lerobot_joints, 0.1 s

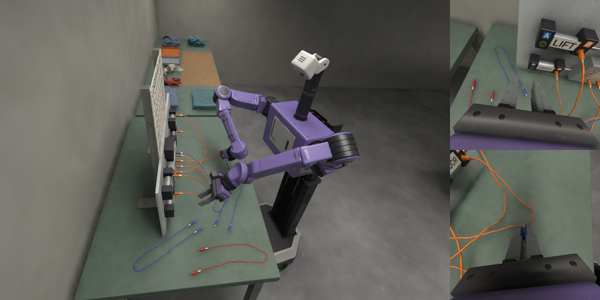R joints 105 21 60 121 32 140 122, 369 -177 65, 14 -71 -69, -98 -20 0, 11. L joints 154 30 17 116 -105 -21 -95, 604 213 203, 73 -15 -67, -20 -98 0, 28. Torso joints 742. Base. Camera 771 780 954, -31 -71 -64, -94 33 8
{"right_j1.pos": 104.7, "right_j2.pos": 21.2, "right_j3.pos": 60.3, "right_j4.pos": 121.5, "right_j5.pos": 32.3, "right_j6.pos": 139.7, "right_j7.pos": 122.0, "right_grip.pos": 11, "left_j1.pos": 154.0, "left_j2.pos": 30.0, "left_j3.pos": 17.2, "left_j4.pos": 115.7, "left_j5.pos": -104.5, "left_j6.pos": -20.8, "left_j7.pos": -95.1, "left_grip.pos": 30, "t1.pos": 742.4, "forward.pos": 0.0, "left.pos": 0.0, "turn_left.pos": 0.0}

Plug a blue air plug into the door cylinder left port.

{"right_j1.pos": 116.1, "right_j2.pos": 31.0, "right_j3.pos": 63.1, "right_j4.pos": 130.8, "right_j5.pos": 34.7, "right_j6.pos": 135.8, "right_j7.pos": 110.1, "right_grip.pos": 0, "left_j1.pos": 154.0, "left_j2.pos": 30.0, "left_j3.pos": 17.3, "left_j4.pos": 115.8, "left_j5.pos": -104.5, "left_j6.pos": -20.9, "left_j7.pos": -95.0, "left_grip.pos": 30, "t1.pos": 742.4, "forward.pos": 0.1, "left.pos": 0.0, "turn_left.pos": 0.0}
